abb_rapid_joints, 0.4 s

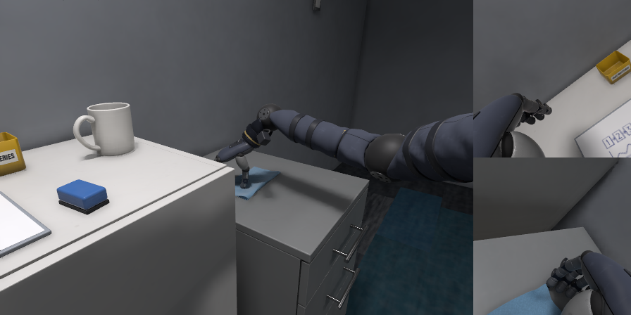R joints 48 43 -26 57 74 -68 -44, 652 -419 16, 3 2 -100, 82 57 3, 54, tips 15 9 124, 21 78 125, 4 78 125, -13 79 122, -28 81 109. L joints 117 42 -73 81 81 -99 38, 579 246 447, 0 0 -100, -100 0 0, 96, tips 15 12 123, 21 -106 124, 4 -106 125, -13 -107 122, -28 -104 102. Torso joints 431. Camera 180 142 388, 58 -73 -37, -79 -62 -1
T_ROB_R: MoveAbsJ [47.8,43.5,-25.6,57.3,74.3,-68.2,-44.5], vmax, fine, tool0;
T_ROB_R: g_MoveTo 53.7;
T_ROB_R: Set_thumb [15.3,9.4,124.1];
T_ROB_R: Set_index [20.9,78.0,125.2];
T_ROB_R: Set_middle [4.1,78.2,125.3];
T_ROB_R: Set_ring [-12.8,78.8,122.0];
T_ROB_R: Set_little [-27.5,80.8,109.2];
T_ROB_L: MoveAbsJ [116.8,42.1,-73.1,81.4,80.9,-98.8,37.6], vmax, fine, tool0;
T_ROB_L: g_MoveTo 96.0;
T_ROB_L: Set_thumb [15.1,12.0,123.1];
T_ROB_L: Set_index [21.1,-105.7,124.2];
T_ROB_L: Set_middle [4.0,-106.2,125.3];
T_ROB_L: Set_ring [-12.5,-106.9,121.5];
T_ROB_L: Set_little [-28.1,-104.4,102.2];
Set_torso [431.2];

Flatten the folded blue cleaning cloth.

T_ROB_R: MoveAbsJ [48.8,42.6,-26.2,55.8,73.7,-68.4,-44.6], vmax, fine, tool0;
T_ROB_R: g_MoveTo 64.9;
T_ROB_R: Set_thumb [15.3,3.6,124.1];
T_ROB_R: Set_index [20.9,83.7,125.3];
T_ROB_R: Set_middle [4.0,83.9,125.3];
T_ROB_R: Set_ring [-12.8,84.5,122.0];
T_ROB_R: Set_little [-27.6,85.8,109.2];
T_ROB_L: MoveAbsJ [116.8,42.0,-73.1,81.3,80.9,-98.8,37.5], vmax, fine, tool0;
